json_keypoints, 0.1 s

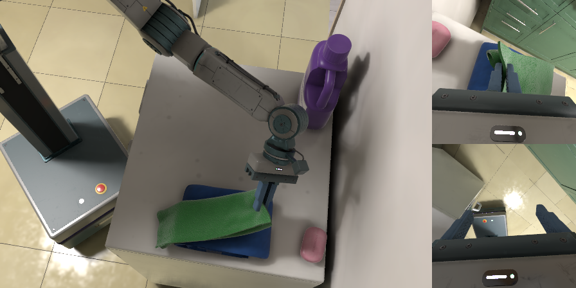R 724 -239 1085, 0 0 -100, 0 -100 0, 110. L 747 351 981, 41 -60 -69, -50 -78 37, 7. Camera 902 110 1922, -33 24 -91, 59 81 0
{"right": {"points": [724.6, -239.0, 1204.6, 724.4, -174.3, 1084.4, 724.5, -304.3, 1084.7]}, "left": {"points": [698.0, 422.7, 1063.4, 740.2, 340.4, 985.8, 754.0, 361.7, 975.5]}}

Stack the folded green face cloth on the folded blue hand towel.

{"right": {"points": [724.5, -239.3, 1204.5, 724.4, -174.5, 1084.4, 724.4, -304.5, 1084.6]}, "left": {"points": [707.0, 436.6, 1034.4, 753.7, 361.2, 952.6, 766.3, 381.0, 945.2]}}
